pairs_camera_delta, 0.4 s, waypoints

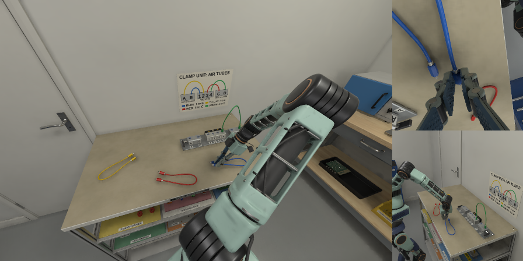R 122 175 782, -49 72 49, 13 62 -77, 12. Base. Head -40 39. Camera 1554, 0 -78 -63

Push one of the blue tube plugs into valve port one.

position x=+0 y=-14 z=-12 rotation rx=-0.2 ry=-0.2 rz=+0.1 grip=-12 | base forward=+0 left=+0 turn_left=+0.0
